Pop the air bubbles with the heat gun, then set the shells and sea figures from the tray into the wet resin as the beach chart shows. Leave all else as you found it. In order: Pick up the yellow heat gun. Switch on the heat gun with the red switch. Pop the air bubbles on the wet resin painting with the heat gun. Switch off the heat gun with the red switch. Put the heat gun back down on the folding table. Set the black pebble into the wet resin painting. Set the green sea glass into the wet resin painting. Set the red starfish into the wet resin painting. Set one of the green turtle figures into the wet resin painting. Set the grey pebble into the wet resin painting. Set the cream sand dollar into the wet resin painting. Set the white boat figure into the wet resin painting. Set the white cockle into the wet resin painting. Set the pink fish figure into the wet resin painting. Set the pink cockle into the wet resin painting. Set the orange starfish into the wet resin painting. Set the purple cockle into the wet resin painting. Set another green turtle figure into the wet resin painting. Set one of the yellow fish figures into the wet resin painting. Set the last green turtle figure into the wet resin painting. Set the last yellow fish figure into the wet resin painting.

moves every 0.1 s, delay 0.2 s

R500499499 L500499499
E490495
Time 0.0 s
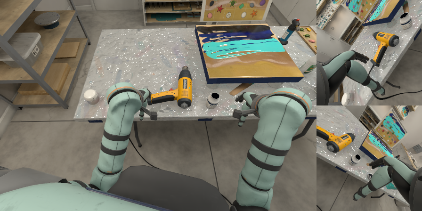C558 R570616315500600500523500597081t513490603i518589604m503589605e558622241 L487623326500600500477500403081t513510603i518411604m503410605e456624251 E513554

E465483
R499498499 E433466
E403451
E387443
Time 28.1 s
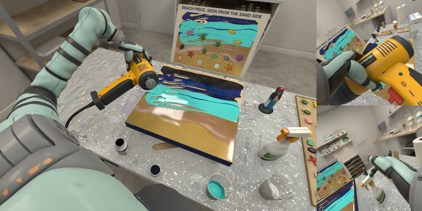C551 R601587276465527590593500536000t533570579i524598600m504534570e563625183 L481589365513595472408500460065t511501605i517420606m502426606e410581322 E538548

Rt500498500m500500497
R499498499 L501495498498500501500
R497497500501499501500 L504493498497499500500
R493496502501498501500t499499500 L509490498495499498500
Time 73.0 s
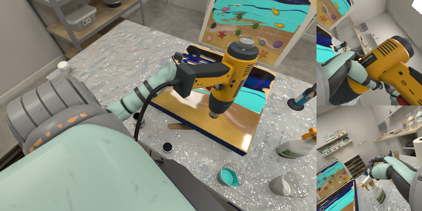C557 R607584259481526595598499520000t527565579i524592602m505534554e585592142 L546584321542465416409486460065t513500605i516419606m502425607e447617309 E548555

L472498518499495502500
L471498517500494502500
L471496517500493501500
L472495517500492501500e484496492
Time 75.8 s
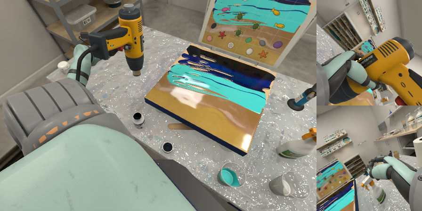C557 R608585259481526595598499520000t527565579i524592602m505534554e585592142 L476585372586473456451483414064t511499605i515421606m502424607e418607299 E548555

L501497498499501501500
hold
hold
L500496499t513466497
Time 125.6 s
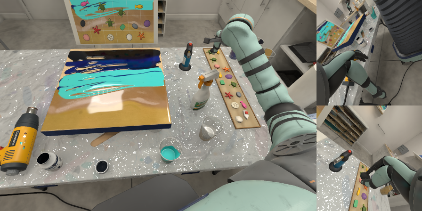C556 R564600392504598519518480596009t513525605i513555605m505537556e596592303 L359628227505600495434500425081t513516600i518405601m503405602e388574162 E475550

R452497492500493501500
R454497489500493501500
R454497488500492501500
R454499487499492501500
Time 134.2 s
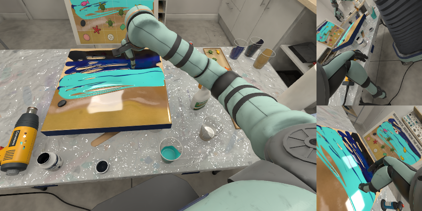C556 R485595365500600501456499590027t513512604i513566605m505536562e560583324 L359628227506600495434500425081t513516600i518405601m503405602e388574162 E475550

R547492521500504500500
R547493519500504500500
R549494517500504499500
R550495515500504499500e530497490
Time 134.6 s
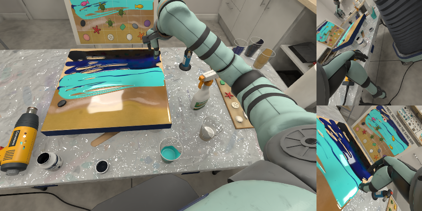C556 R503592373500600501461499592027t513512604i513566605m505536562e571581323 L359628227506600495434500425081t513516600i518405601m503405602e388574162 E475550

R551496514500504500500
R550497513500504500500
R549498512500504500500
R549498511500504500500e523497487
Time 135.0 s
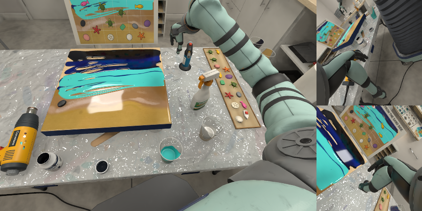C556 R525590380500600501467499594027t513512604i513566605m505536562e585579319 L359628227506600495434500425081t513516600i518405601m503405602e388574162 E475550

R550498511500504499500
R551499509500504499500
R552499508500504500500
R553500506500504500500e518499484
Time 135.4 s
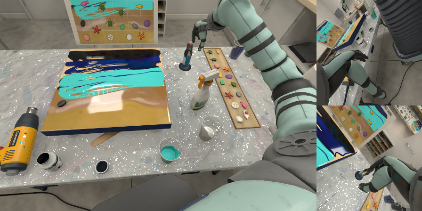C556 R549590385500600501473499596027t513512604i513566605m505536562e599576311 L359628227506600495434500425081t513516600i518405601m503405602e388574162 E475550

R553502504500504499500
R552506503500504499500
R550511504500504499500
R547517504501503499500e507509487
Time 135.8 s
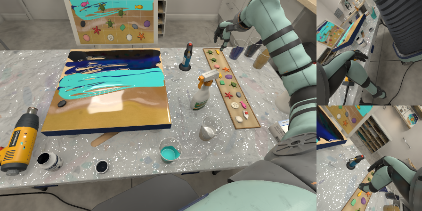C556 R572592388500600501478499598027t513512604i513566605m505536562e606576304 L359628227506600495434500425081t513516600i518405601m503405602e388574162 E475550

R544523503501503500500
R541528503500504500500
R537532504500504499500
R528538504500504499500
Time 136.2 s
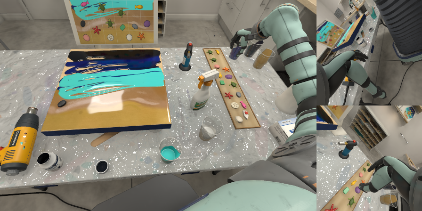C556 R592602389499600501483499599027t513512604i513566605m505536562e609580298 L359628227506600495434500425081t513516600i518405601m503405602e388574162 E475550

R517544502500504499500
R502548501501503499500
R491548500501503499500
R488543500500503500500
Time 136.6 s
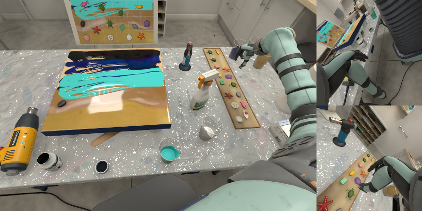C556 R601618391500600501488499599027t513512604i513566605m505536562e607585296 L359628227506600495434500425081t513516600i518405601m503405602e388574162 E475550

R489536500500502500500
R493527500
R497517500501501500500
R499508499
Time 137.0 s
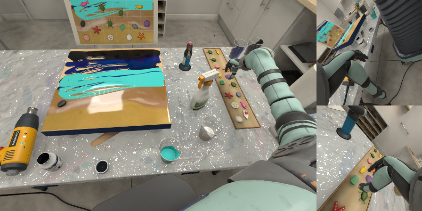C556 R597637391500600500492500600027t513512604i513566605m505536562e602593295 L359628227506600495434500425081t513516600i518405601m503405602e388574162 E475550

hold
hold
hold
hold
hold
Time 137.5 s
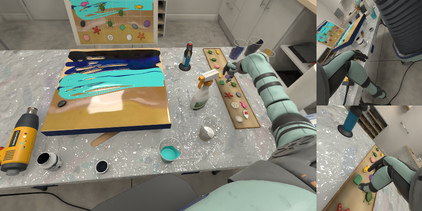C556 R596640391500600501492499600027t513512604i513566605m505536562e600595295 L359628227506600495434500425081t513516600i518405601m503405602e388574162 E475550

R500499499
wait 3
R500500499t500501500i500499500
R500501499500501500500
R499503500
R499505500500501500500
R499507500499501500500
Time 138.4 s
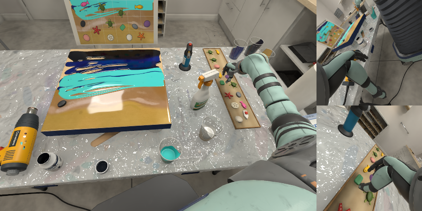C556 R596641391500600501493499600026t513512604i513566605m505536562e600596295 L359628227506600495434500425081t513516600i518405601m503405602e388574162 E475550

R500508500499501500500
R500508499500501500500
R499508499
R499507499500501500500
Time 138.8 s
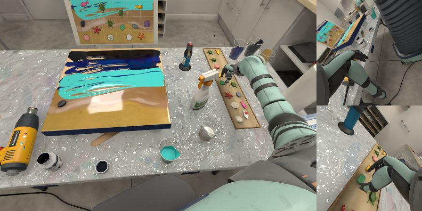C556 R595644391500600500494500600026t513513604i513566605m505536562e598596296 L359628227506600495434500425081t513516600i518405601m503405602e388574162 E475550

R500505499
R501503499
R501501499
hold
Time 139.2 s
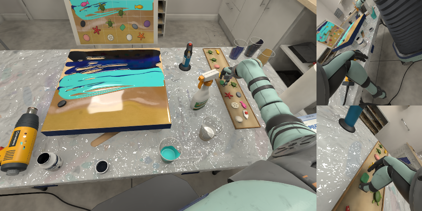C556 R595648391500600500496500600026t513513604i513566605m505536562e597597296 L359628227506600495434500425081t513516600i518405601m503405602e388574162 E475550

hold
R500499500
hold
Rt500503500i500497500
Rt500505500i500495500
